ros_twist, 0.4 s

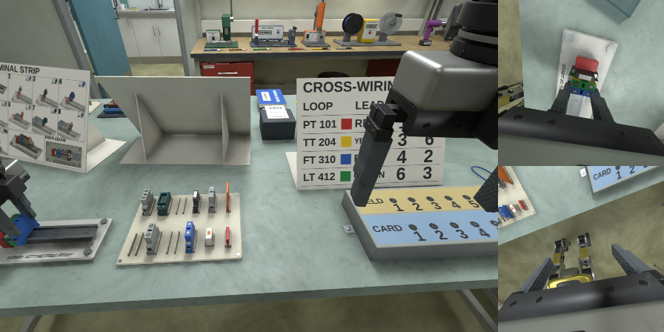R 305 -153 307, 0 0 -100, 0 -100 0, 110. L 433 496 70, 0 1 -100, 99 12 0, 37. Base. Camera 126 5 467, 80 5 -60, 6 -100 0

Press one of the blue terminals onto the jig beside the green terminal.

right_twist: {linear: {x: 0.000, y: 0.000, z: 0.000}, angular: {x: 0.00, y: 0.00, z: 0.00}}
right_gripper: {position: 0.110}
left_twist: {linear: {x: 0.000, y: 0.000, z: 0.012}, angular: {x: 0.00, y: 0.00, z: 0.00}}
left_gripper: {position: 0.051}
cmd_vel: {linear: {x: 0.000, y: 0.000}, angular: {z: 0.000}}
